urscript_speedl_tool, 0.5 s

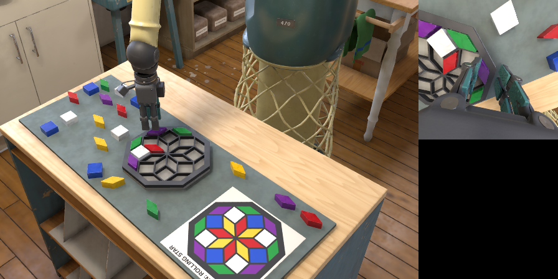R -184 910 1125, 1 100 0, 2 0 100, 39. Base. Camera 987, -1 66 75, 100 1 0

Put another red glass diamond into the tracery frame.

speedl(in_tool([0.175, 0.112, -0.007, 0.01, 0.01, 0.27]), a=5)
rq_move(160)
set_base([0.000, 0.000, 0.000])
